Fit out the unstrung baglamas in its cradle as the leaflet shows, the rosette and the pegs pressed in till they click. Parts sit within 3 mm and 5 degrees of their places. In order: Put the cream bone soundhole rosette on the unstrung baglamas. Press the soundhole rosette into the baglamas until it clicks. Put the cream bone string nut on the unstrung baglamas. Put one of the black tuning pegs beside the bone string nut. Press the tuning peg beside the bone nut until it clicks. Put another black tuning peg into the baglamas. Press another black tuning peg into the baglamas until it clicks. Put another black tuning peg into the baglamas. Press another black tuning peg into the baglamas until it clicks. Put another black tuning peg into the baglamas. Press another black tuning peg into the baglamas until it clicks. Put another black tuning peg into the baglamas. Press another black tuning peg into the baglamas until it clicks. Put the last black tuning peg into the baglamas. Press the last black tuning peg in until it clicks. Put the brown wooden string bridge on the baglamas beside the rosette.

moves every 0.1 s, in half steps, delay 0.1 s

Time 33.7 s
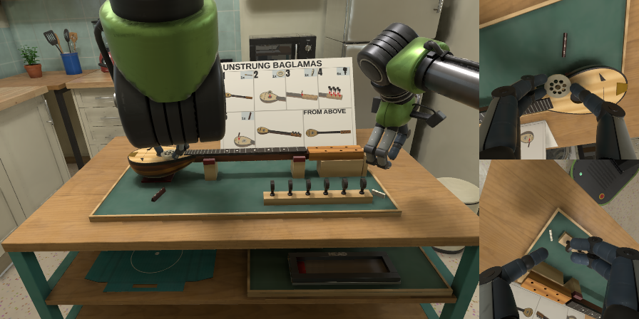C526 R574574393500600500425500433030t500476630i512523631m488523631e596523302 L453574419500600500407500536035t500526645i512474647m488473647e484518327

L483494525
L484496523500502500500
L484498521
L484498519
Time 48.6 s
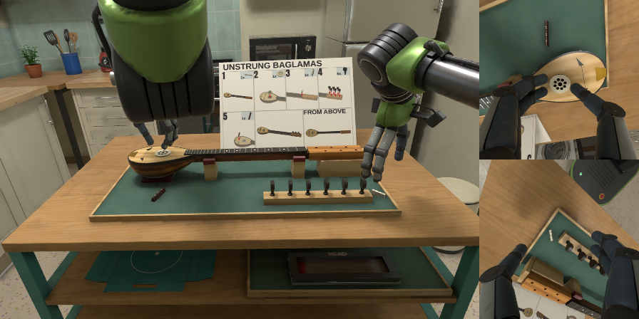C526 R574574393500600500425500433118t500430646i512566648m488566648e596523302 L445571427500600500407500538034t500526645i512475646m488475647e480515336

hold
Rt500498500
Rt500506501i500496500m500496500
R502500502t500506500i500490500m500490500
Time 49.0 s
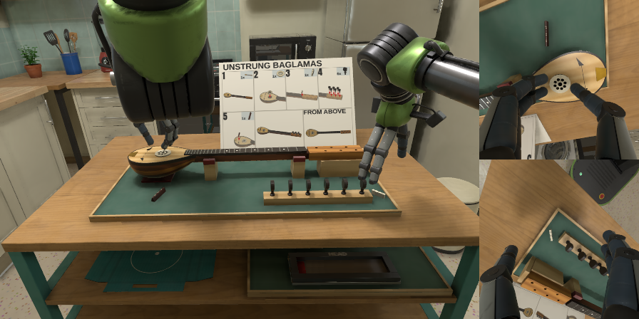C526 R574574393500600500425500433126t500425645i512574647m488574647e596523302 L445571427500600500407500538034t500526645i512475646m488475647e480515336

R501500504t500512500i500488500m500488500
R503502507t500511499i500489499m500489499
R504504509t500511500i500489500m500489500
R506506509t500511500i500489500m500489500
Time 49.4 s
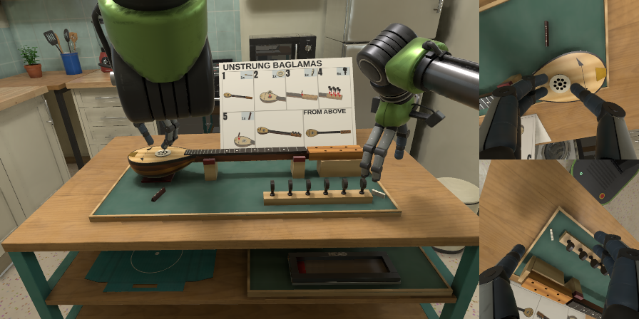C526 R574575395500600500425500433101t500440646i512558647m488558647e595523303 L445571427500600500407500538034t500526645i512475646m488475647e480515336

R506506511t500512500i500488500m500488500
R506508511t500512500i500488500m500488500
R506508511t500511500i500488500m500488500
R506510509t500512500i500488500m500488500
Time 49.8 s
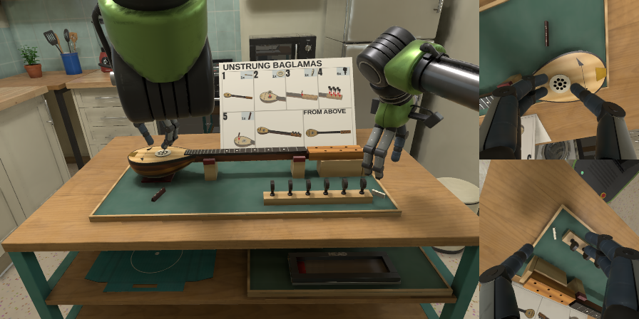C526 R575576396500600500425500433076t500452646i512546647m488546647e595523304 L445571427500600500407500538034t500526645i512475646m488475647e480515336

R507510507t500512500i500488500m500488500
R507510507t500512500i500488500m500488500
R505510507t500512500i500488500m500488500
R505510507t500512500i500488500m500488500
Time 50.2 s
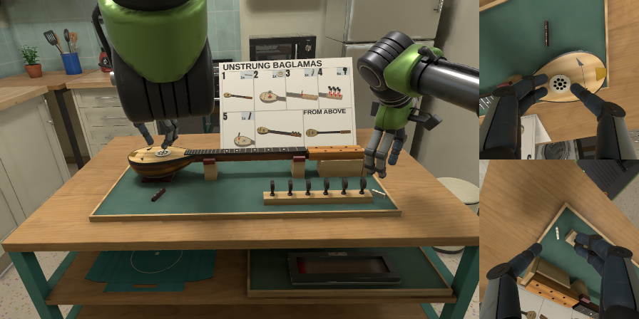C526 R576578398500600500425500433048t500466646i512532647m488532647e595523306 L445571427500600500407500538034t500526645i512475646m488475647e480515336

R503508505t500513500i500488500m500488500
Rt500513500i500488500m500488500
Rt500508497i500494498m500494498
Rt500503500i500497500m500497500
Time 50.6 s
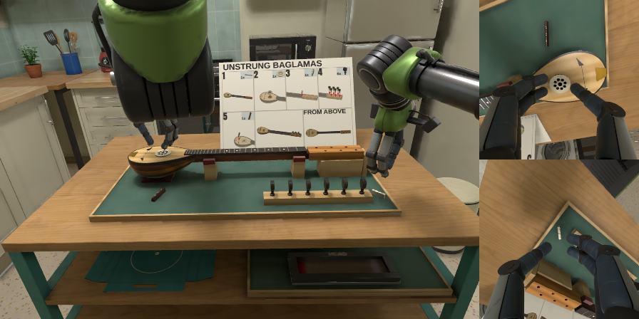C526 R576579399500600500425500433017t500483645i512517647m488517647e594523306 L445571427500600500407500538034t500526645i512475646m488475647e480515336

Rt500506498i500495499m500495499
Rt500514495i500489497m500489497
Rt500502499i500498499m500498499
Rt500507498i500494498m500494498
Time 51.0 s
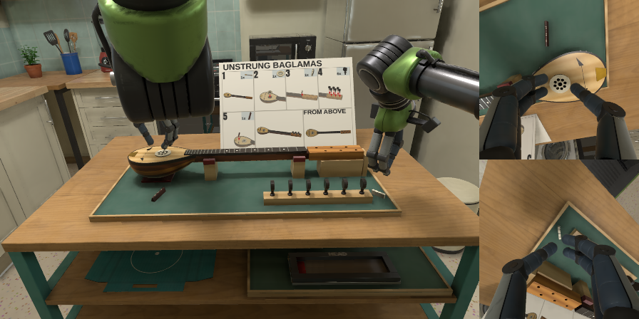C526 R576579399500600500425500433002t500491642i512510645m488510645e594523306 L445571427500600500407500538034t500526645i512475646m488475647e480515336

R502500498t500492504i500505502m500505502
R504500499
hold
hold
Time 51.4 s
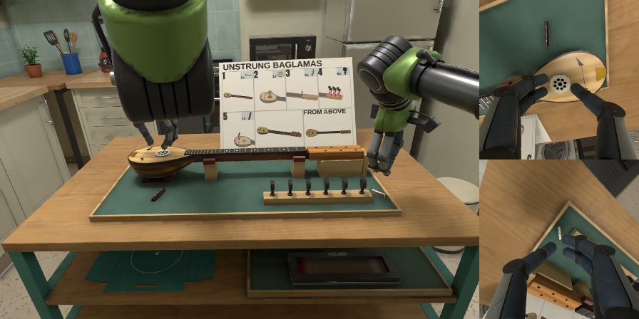C526 R577579399500600500425500433010t500486645i512513646m488513646e595523306 L445571427500600500407500538034t500526645i512475646m488475647e480515336

hold
R509504498500492500500
R517508497500482500500
R523514496500474500500
R527518495500470500500
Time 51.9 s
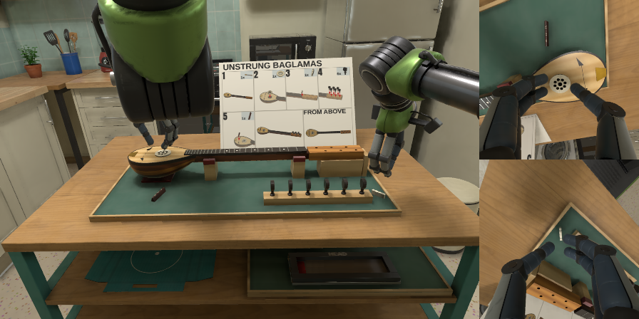C526 R578580399500600500430500429013t500484646i512514646m488514646e596523305 L445571427500600500407500538034t500526645i512475646m488475647e480515336

R525522494500470500500
R525522494502470500500
R520524491502474502500
R516526491502478500500
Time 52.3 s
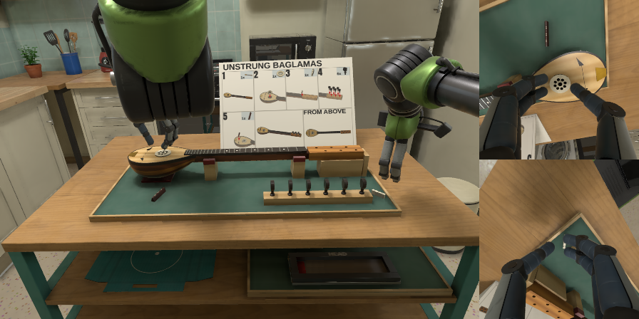C526 R582584399500600500443500418013t500484646i512514646m488514646e597523301 L445571427500600500407500538034t500526645i512475646m488475647e480515336

R512526492500482500500
R508528491500484500500
R505528493500488500500
R503526492500490500500
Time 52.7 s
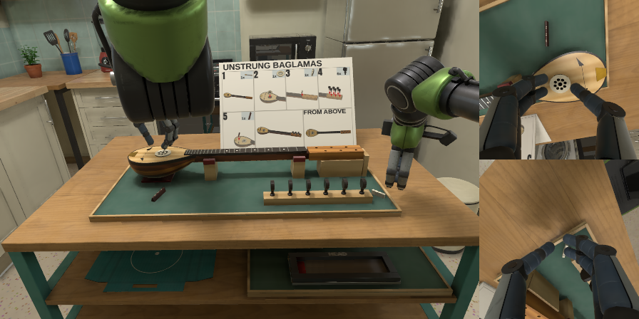C526 R584588398500600500451500413013t500484646i512514646m488514646e598523299 L445571427500600500407500538034t500526645i512475646m488475647e480515336

R505524497
R505520497
R502514498
hold
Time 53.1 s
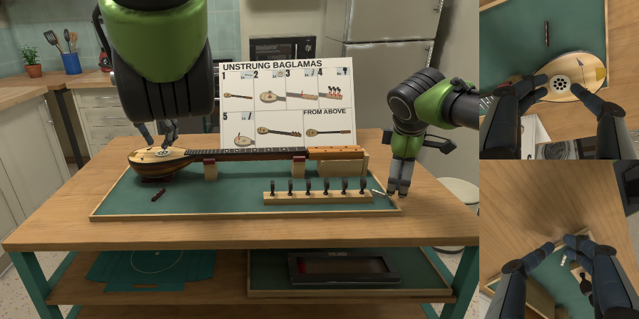C526 R585593397500600499455499411013t500484646i512514646m488514646e598524299 L445571427500600500407500538034t500526645i512475646m488475647e480515336

hold
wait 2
R502500498
R500502498
hold
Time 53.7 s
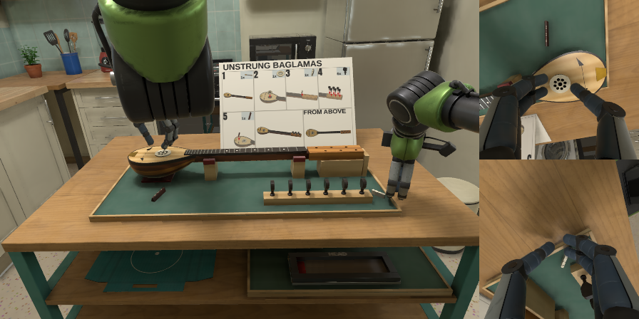C526 R585594397500600500455500411013t500484646i512514646m488514646e598524299 L445571427500600500407500538034t500526645i512475646m488475647e480515336

R498502500
R498502502
R495500503
R495500505
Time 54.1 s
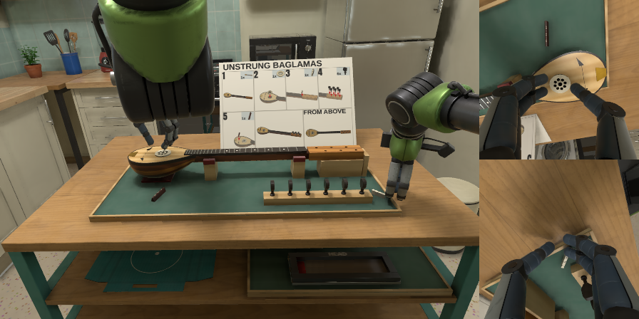C526 R584594398500600499455500411013t500484646i512514646m488514646e598523299 L445571427500600500407500538034t500526645i512475646m488475647e480515336

R495500507
R495500507
R493498507
R491498506
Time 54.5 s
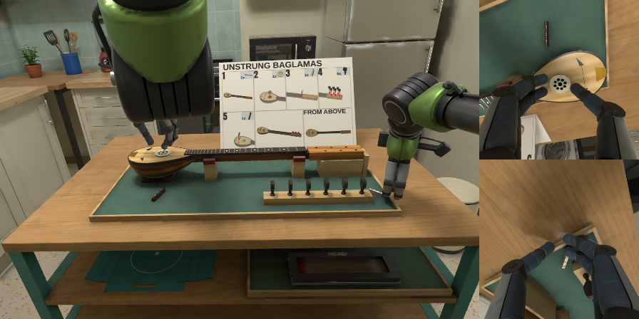C526 R583594399500600499455500411013t500484646i512514646m488514646e598523301 L445571427500600500407500538034t500526645i512475646m488475647e480515336

R491498506
R491498506
R493498507
R500498498
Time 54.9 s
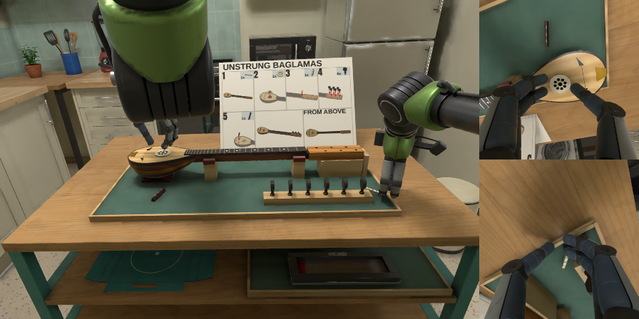C526 R582594400500600499455500411013t500484646i512514646m488514646e597523302 L445571427500600500407500538034t500526645i512475646m488475647e480515336

hold
hold
hold
Rt500501499
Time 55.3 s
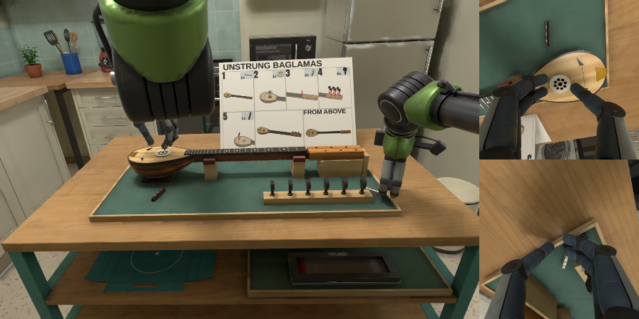C526 R582594400500600499455500411014t500484646i512514646m488514646e597523302 L445571427500600500407500538034t500526645i512475646m488475647e480515336

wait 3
R501498496
Rt500502500
R499496494t500501500
R498496498
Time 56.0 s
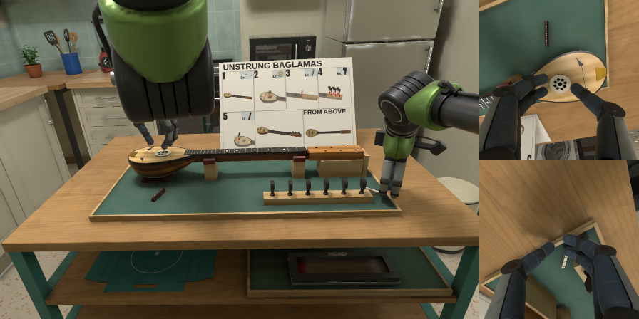C526 R582594400500600500455500411012t500485645i512514646m488514646e597523302 L445571427500600500407500538034t500526645i512475646m488475647e480515336

R496498501t500499500
R493498505
R491498506
R490498508
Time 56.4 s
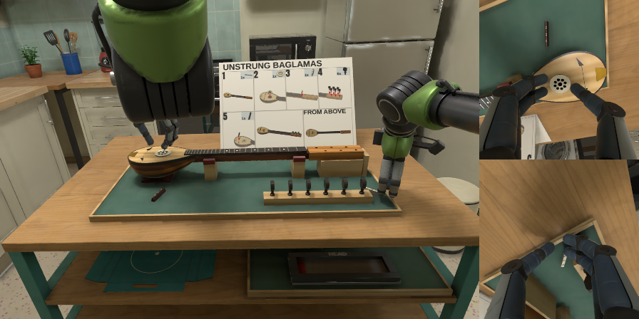C526 R581594401500600499455500411013t500484645i512514646m488514646e597523303 L445571427500600500407500538034t500526645i512475646m488475647e480515336

R490498508
R493498507
R493498507
R493498505
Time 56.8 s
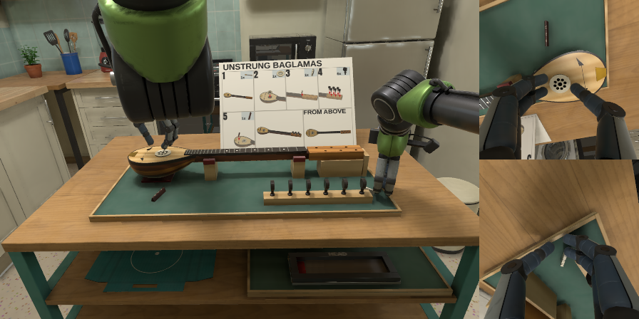C526 R579594402500600499455500411013t500484645i512514646m488514646e596523304 L445571427500600500407500538034t500526645i512475646m488475647e480515336

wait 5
R502500498
hold
R502500500
R499500504
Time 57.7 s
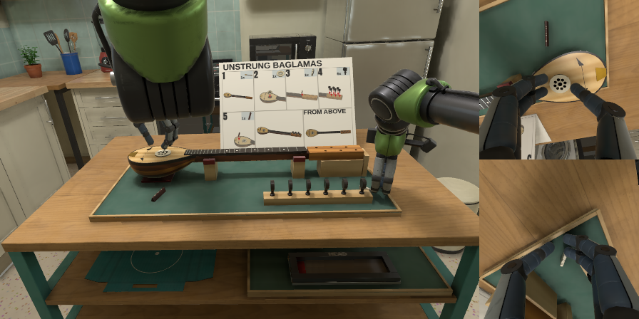C526 R578594403500600499455500411013t500484645i512514646m488514646e596523305 L445571427500600500407500538034t500526645i512475646m488475647e480515336

R497500508500498502500
R492500509500494502500
R490500510498492502500
R490498510498492502500
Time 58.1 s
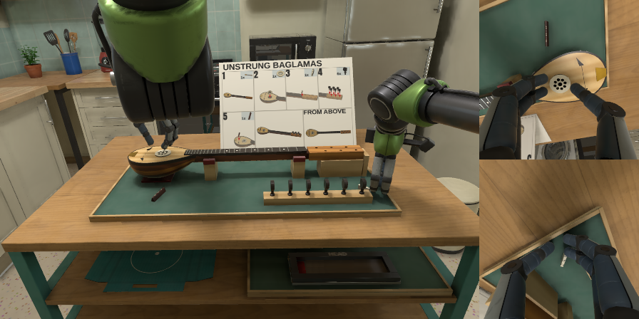C526 R578594404500600499456499410013t500484645i512514646m488514646e595523307 L445571427500600500407500538034t500526645i512475646m488475647e480515336

R492498511498492502500
R492500509498492502500
R492500509498490502500
R492500509498490502500
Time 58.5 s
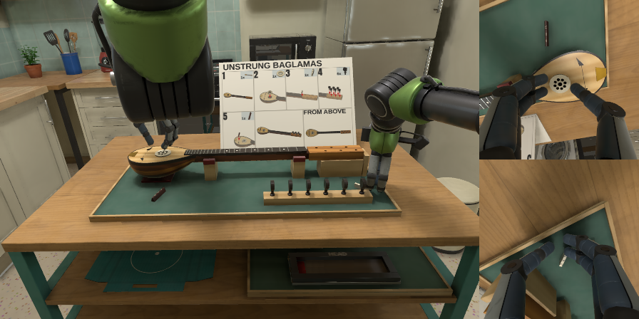C526 R576594406499600498461497408013t500484645i512514646m488514646e595522309 L445571427500600500407500538034t500526645i512475646m488475647e480515336

R495498507498492502500
R497498504
hold
hold
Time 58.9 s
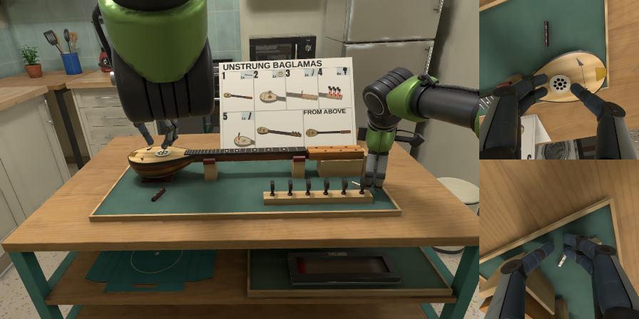C526 R575594407498600496465496406013t500484645i512514646m488514646e594522311 L445571427500600500407500538034t500526645i512475646m488475647e480515336

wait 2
R503496496
R503492494498502500500
R503490494498504500500
R503488496498506500500
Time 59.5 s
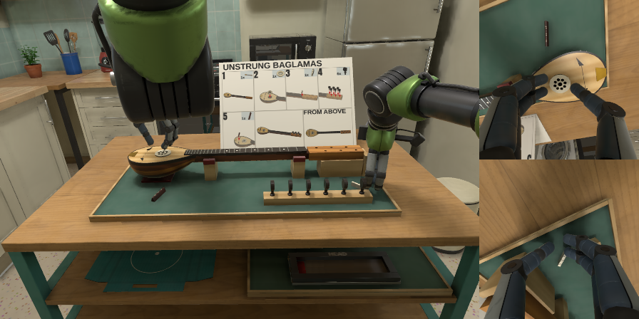C526 R575593407498600495465495407013t500484645i512514646m488514646e594522311 L445571427500600500407500538034t500526645i512475646m488475647e480515336

R500488498498508500500
R498488500498510502500
R494490501498512502500
R491490502498516502500
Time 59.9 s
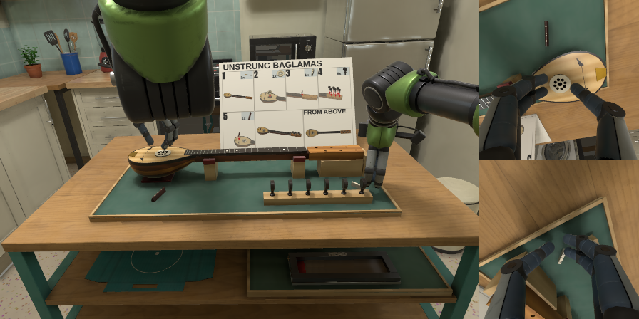C526 R575592407498600494460494408013t500484645i512514646m488514646e594522312 L445571427500600500407500538034t500526645i512475646m488475647e480515336

R487490504496522501500
R485490505495526503500
R483490505495526503500
R483492505495526503500
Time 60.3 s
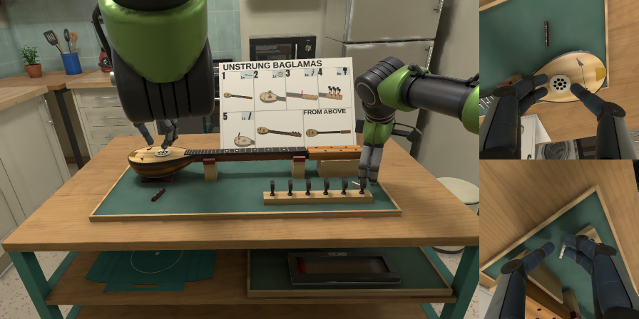C526 R573590408496600493449491414013t500484645i512514646m488514646e593521315 L445571427500600500407500538034t500526645i512475646m488475647e480515336

R483494503498526502500
R484498501498528502500
R486500501498528502500
R487500502498528502500
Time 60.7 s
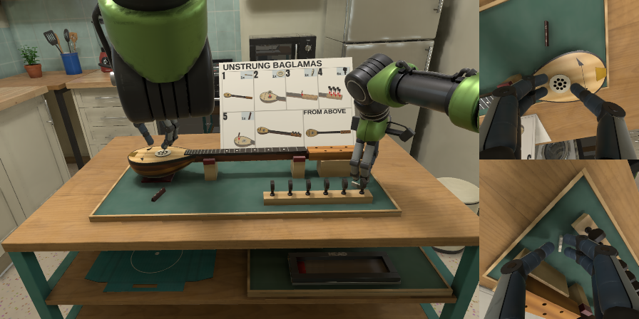C526 R569590409493599492435489425013t500484645i512514646m488514646e590520319 L445571427500600500407500538034t500526645i512475646m488475647e480515336

R489502502498526502500
R491504502500524502500
R494506501500518500500
R498506498
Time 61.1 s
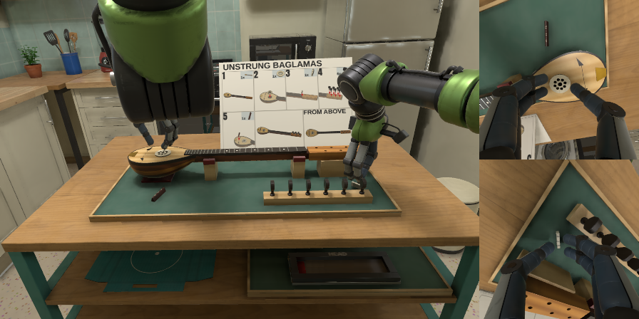C526 R567590410491599492426488434013t500484645i512514646m488514646e589519322 L445571427500600500407500538034t500526645i512475646m488475647e480515336

R500506498500504500500
R501508496
R503510496
R503510496
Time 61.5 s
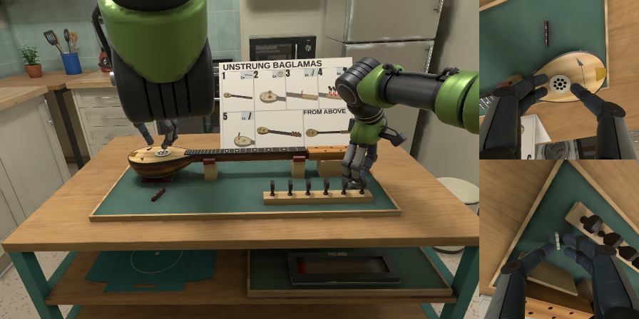C526 R567592409491599492424488436013t500484645i512514646m488514646e589518322 L445571427500600500407500538034t500526645i512475646m488475647e480515336

hold
hold
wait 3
R502502498
R502504498
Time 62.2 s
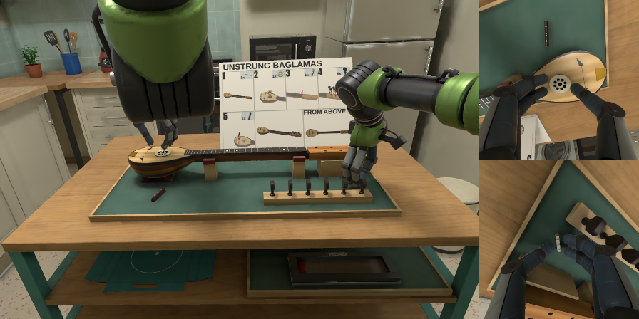C526 R567593409491599492424488436013t500484645i512514646m488514646e589518323 L445571427500600500407500538034t500526645i512475646m488475647e480515336

R502506498t500501500i500499500m500499500
R500506498t500508497i500494498m500494498
R500506500t500502499i500498499m500498499
Rt500509496i500493497m500493497
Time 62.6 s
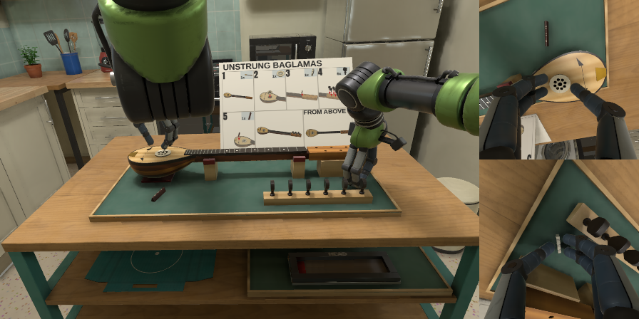C526 R567594409491599492424488436010t500486645i512513646m488513646e589518323 L445571427500600500407500538034t500526645i512475646m488475647e480515336

R500502500t500499501i500500501m500500501
Rt500506498i500496499m500496499
R500502498t500506498i500495499m500495499
Rt500507497
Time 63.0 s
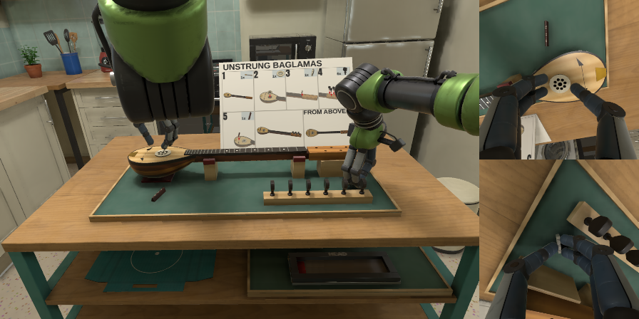C526 R567595410491599492424488436003t500490643i512510645m488510645e588518323 L445571427500600500407500538034t500526645i512475646m488475647e480515336

R501502496t500506498i500494498m500494498
R500498498t500503499i500496499m500496499
hold
Rt500504499
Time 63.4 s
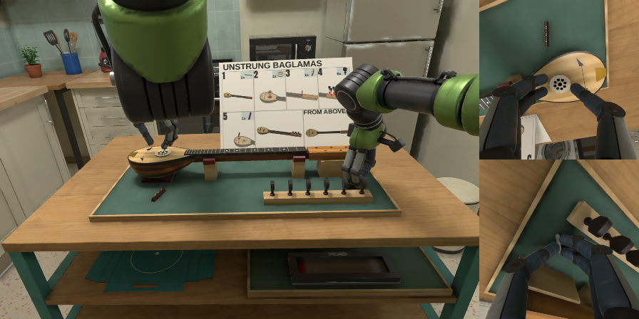C526 R567595410491599492424488436000t500492643i512509645m488509645e588518323 L445571427500600500407500538034t500526645i512475646m488475647e480515336

hold
hold
hold
R501500496t500502499i500498499m500498499
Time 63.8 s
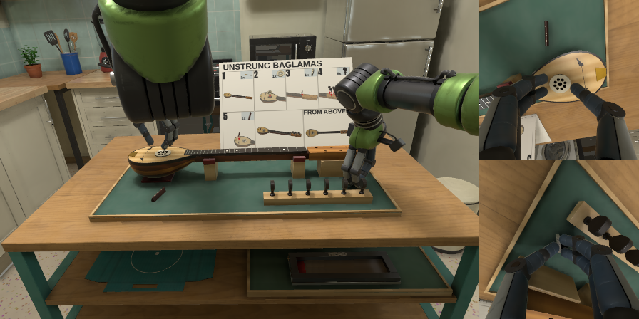C526 R567594410491599492424488436000t500492643i512509645m488509645e588518323 L445571427500600500407500538034t500526645i512475646m488475647e480515336

Rt500501500i500499500m500499500
Rt500499500
Rt500499501i500500501m500500501
Rt500498501
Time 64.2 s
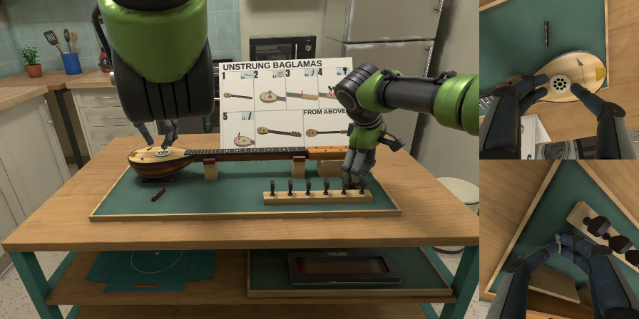C526 R567594410491599492424488436001t500491644i512509646m488509646e588518323 L445571427500600500407500538034t500526645i512475646m488475647e480515336

Ri500501500m500501500
hold
R502500498
hold
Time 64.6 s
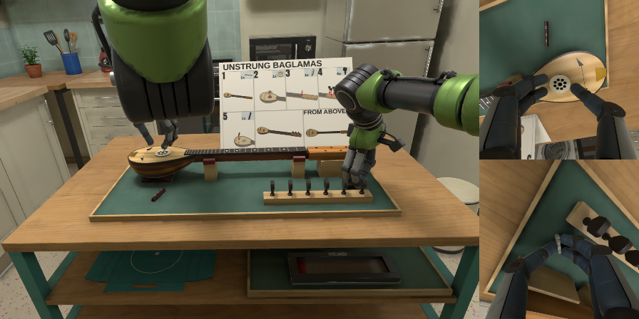C526 R567595410491599492424488436004t500489644i512510646m488510646e588518323 L445571427500600500407500538034t500526645i512475646m488475647e480515336

hold
Rt500499500
Rt500497501i500502501m500502501
Rt500496501i500504501m500504501
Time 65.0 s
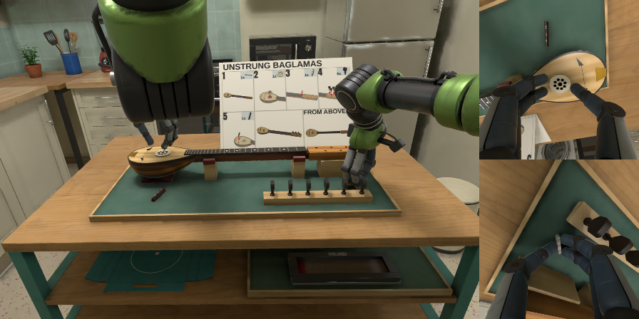C526 R567595410491599492424488436004t500489645i512510646m488510646e588518323 L445571427500600500407500538034t500526645i512475646m488475647e480515336

Rt500496501
Rt500496500i500503500m500503500
hold
Rt500497501
hold
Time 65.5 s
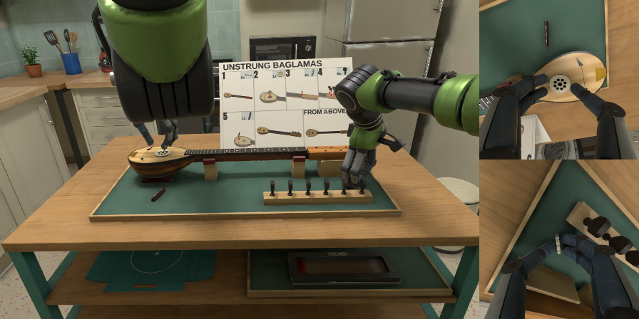C526 R567595410491599492424488436013t500485645i512515647m488515647e588518323 L445571427500600500407500538034t500526645i512475646m488475647e480515336

Rt500498501
hold
Rt500497501
hold
hold
R502500498
hold
R502502498
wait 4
Rt500496501
hold
hold
Rt500503500i500495500m500495500
Rt500504500
Rt500504500i500495500m500495500
Rt500505500i500495500m500495500
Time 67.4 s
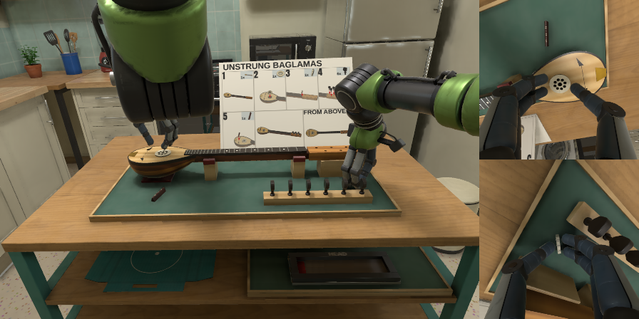C526 R567595410491599492424488436009t500486645i512512647m488512647e588518323 L445571427500600500407500538034t500526645i512475646m488475647e480515336

Rt500505500i500495500m500495500
Rt500505500i500495500m500495500
Rt500502499i500498499m500498499
R501502496t500505497i500497498m500497498
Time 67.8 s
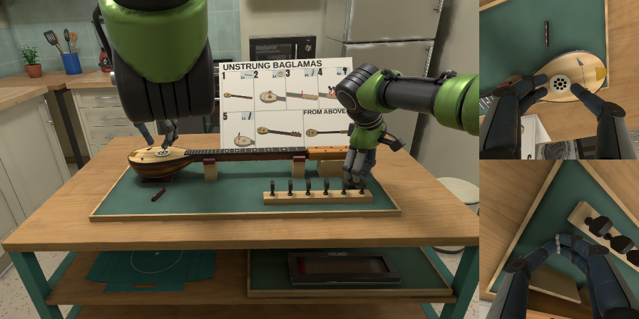C526 R567594410491599492424488436002t500488646i512508647m488508647e588518323 L445571427500600500407500538034t500526645i512475646m488475647e480515336

hold
Rt500507497i500495498m500495498
Rt500506498
hold
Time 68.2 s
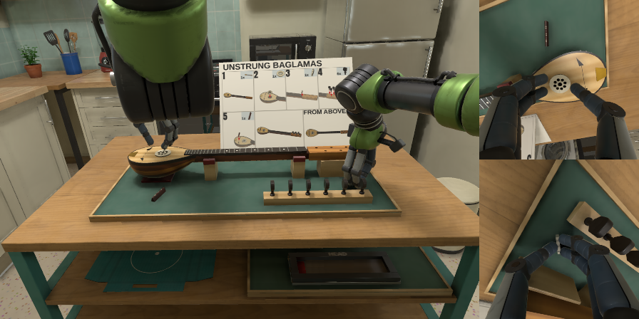C526 R567595410491599492424488436001t500489645i512508647m488508647e588518323 L445571427500600500407500538034t500526645i512475646m488475647e480515336

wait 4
R501498496
R501496496
R500494498
R500492498
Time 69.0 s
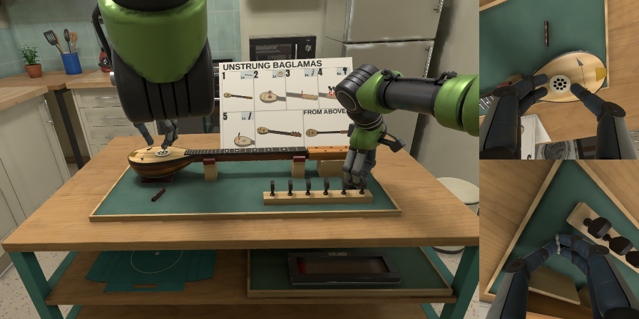C526 R567595409491599492424488436001t500490645i512508647m488508647e589518323 L445571427500600500407500538034t500526645i512475646m488475647e480515336

hold
R502496498
hold
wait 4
R502492498
